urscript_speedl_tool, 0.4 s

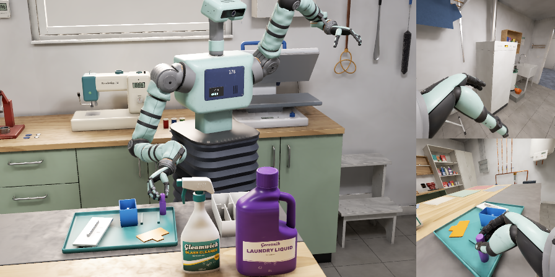R -168 680 1606, 30 60 -74, -93 0 -38, 11, tips 12 27 105, 18 51 106, 3 51 105. L 580 246 2178, -1 65 -76, -98 15 14, 81, tips 13 10 103, 18 -89 104, 3 -89 105. Base. Camera 750, -1 29 96, 100 2 0

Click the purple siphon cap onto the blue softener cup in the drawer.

speedl(in_tool([0.089, 0.003, -0.061, -0.13, 0.03, 0.02]), a=5) # right
rq_move(255) # right
set_thumb([0.000, 0.000, 0.000]) # right
set_index([0.000, 0.000, 0.000]) # right
set_middle([0.000, 0.000, 0.000]) # right
speedl(in_tool([0.000, 0.000, 0.000, 0.00, 0.00, 0.00]), a=5) # left
rq_move(0) # left
set_thumb([0.000, 0.000, 0.000]) # left
set_index([0.000, 0.000, 0.000]) # left
set_middle([0.000, 0.000, 0.000]) # left
set_base([0.000, 0.000, 0.000])
